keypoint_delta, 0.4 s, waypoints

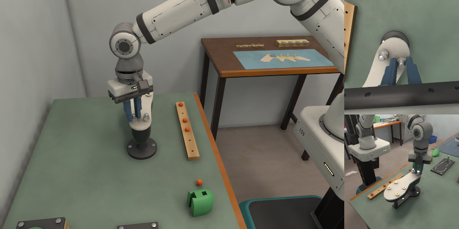R -100 466 597, 1 100 0, -83 1 -56, 17. Camera 1404, 1 61 79, 100 -2 0

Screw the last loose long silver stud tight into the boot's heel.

R500499500486501488509500515
